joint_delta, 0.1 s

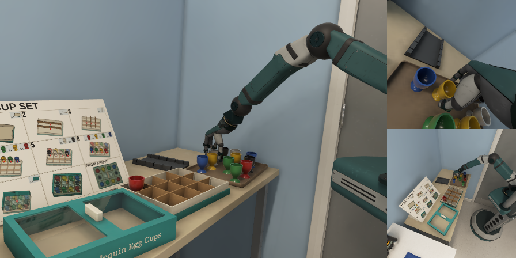R joints -32 52 80 11 0, 637 383 60, 0 0 -100, 84 53 0, 35, tips 15 12 124, 15 82 126, 6 43 74. Torso joints 618. Base. Camera -521 615 354, 98 -13 -16, -12 -99 6

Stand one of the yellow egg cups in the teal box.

R500500500500500492t500505500i500495500m500500500 B500500500
